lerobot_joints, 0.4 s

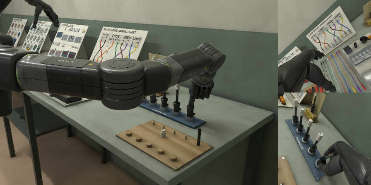R joints 94 64 -79 64 113 -68 -33, 586 -437 865, -9 13 -99, 85 52 -1, 11, tips 16 29 124, 16 64 125, 6 45 63, -10 43 56, -22 42 50. L joints 114 71 -56 108 87 -104 35, 439 361 1104, 0 0 -100, -100 0 0, 96, tips 15 12 123, 21 -106 124, 4 -106 125, -13 -107 122, -28 -104 102. Torso joints 180. Base. Camera -113 -926 1197, 64 70 -32, 74 -68 0
{"right_j1.pos": 93.8, "right_j2.pos": 63.8, "right_j3.pos": -79.1, "right_j4.pos": 63.9, "right_j5.pos": 112.5, "right_j6.pos": -67.5, "right_j7.pos": -33.4, "right_grip.pos": 11, "right_thumb_x.pos": 16.2, "right_thumb_y.pos": 28.8, "right_thumb_z.pos": 123.9, "right_index_x.pos": 15.7, "right_index_y.pos": 64.4, "right_index_z.pos": 125.1, "right_middle_x.pos": 6.4, "right_middle_y.pos": 44.7, "right_middle_z.pos": 63.0, "right_ring_x.pos": -10.2, "right_ring_y.pos": 42.9, "right_ring_z.pos": 56.0, "right_little_x.pos": -21.9, "right_little_y.pos": 42.2, "right_little_z.pos": 50.5, "left_j1.pos": 114.1, "left_j2.pos": 71.0, "left_j3.pos": -56.4, "left_j4.pos": 108.4, "left_j5.pos": 86.9, "left_j6.pos": -103.8, "left_j7.pos": 34.8, "left_grip.pos": 100, "left_thumb_x.pos": 15.0, "left_thumb_y.pos": 12.0, "left_thumb_z.pos": 123.1, "left_index_x.pos": 21.1, "left_index_y.pos": -105.7, "left_index_z.pos": 124.2, "left_middle_x.pos": 4.0, "left_middle_y.pos": -106.2, "left_middle_z.pos": 125.3, "left_ring_x.pos": -12.6, "left_ring_y.pos": -106.9, "left_ring_z.pos": 121.5, "left_little_x.pos": -28.1, "left_little_y.pos": -104.4, "left_little_z.pos": 102.2, "t1.pos": 179.6, "forward.pos": 0.0, "left.pos": 0.0, "turn_left.pos": 0.0}

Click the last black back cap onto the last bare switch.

{"right_j1.pos": 93.2, "right_j2.pos": 63.7, "right_j3.pos": -79.0, "right_j4.pos": 63.6, "right_j5.pos": 112.6, "right_j6.pos": -67.2, "right_j7.pos": -33.8, "right_grip.pos": 0, "right_thumb_x.pos": 17.1, "right_thumb_y.pos": 39.8, "right_thumb_z.pos": 120.9, "right_index_x.pos": 17.3, "right_index_y.pos": 53.3, "right_index_z.pos": 122.1, "right_middle_x.pos": 6.4, "right_middle_y.pos": 44.8, "right_middle_z.pos": 63.0, "right_ring_x.pos": -10.4, "right_ring_y.pos": 43.2, "right_ring_z.pos": 56.0, "right_little_x.pos": -21.5, "right_little_y.pos": 42.2, "right_little_z.pos": 50.3, "left_j1.pos": 114.1, "left_j2.pos": 71.0, "left_j3.pos": -56.4, "left_j4.pos": 108.4, "left_j5.pos": 86.9, "left_j6.pos": -103.8, "left_j7.pos": 34.8, "left_grip.pos": 100, "left_thumb_x.pos": 15.0, "left_thumb_y.pos": 12.0, "left_thumb_z.pos": 123.1, "left_index_x.pos": 21.1, "left_index_y.pos": -105.7, "left_index_z.pos": 124.2, "left_middle_x.pos": 4.0, "left_middle_y.pos": -106.2, "left_middle_z.pos": 125.3, "left_ring_x.pos": -12.6, "left_ring_y.pos": -106.9, "left_ring_z.pos": 121.5, "left_little_x.pos": -28.1, "left_little_y.pos": -104.4, "left_little_z.pos": 102.2, "t1.pos": 179.6, "forward.pos": 0.0, "left.pos": 0.1, "turn_left.pos": 0.0}
